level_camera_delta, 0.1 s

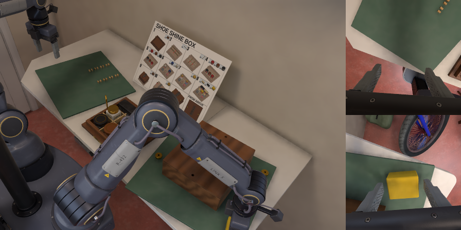R 238 880 406, 0 100 0, -31 0 -95, 74. L -464 705 1033, 0 100 0, 90 0 -45, 80. Base. Camera 1825, 4 71 70, 100 -5 0

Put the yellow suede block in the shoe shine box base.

R500502501 L500500500 B500500500
